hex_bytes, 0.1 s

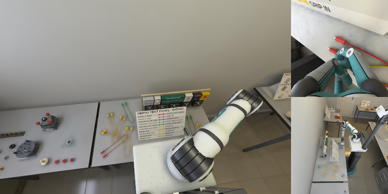R 310 1059 263, -49 87 -7, 77 40 -50, 13, tips 0 31 90, 5 -5 143, -1 -7 126, -6 3 143, 15 5 107. Base. Camera 1876, 0 80 60, 100 0 0

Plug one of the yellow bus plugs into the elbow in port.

800800800800800800D90800800800800800800800800800800800800800800800800800800
